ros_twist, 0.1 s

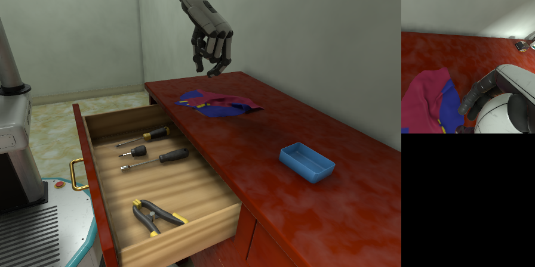R 217 688 891, -8 -8 -99, 80 59 -11, 19, tips 21 46 177, 34 86 178, 9 87 178, -14 57 94, -30 56 85. Camera 851 318 1111, -74 42 -52, 47 88 5

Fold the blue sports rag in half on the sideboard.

twist: {linear: {x: -0.037, y: 0.058, z: -0.064}, angular: {x: 0.07, y: -0.16, z: -0.61}}
gripper: {position: 0.018}
thumb: {thumb_x: 0.000, thumb_y: 0.000, thumb_z: 0.000}
index: {index_x: 0.000, index_y: 0.000, index_z: 0.000}
middle: {middle_x: 0.000, middle_y: 0.000, middle_z: 0.000}
ring: {ring_x: 0.000, ring_y: 0.000, ring_z: 0.000}
little: {little_x: 0.000, little_y: 0.000, little_z: 0.000}
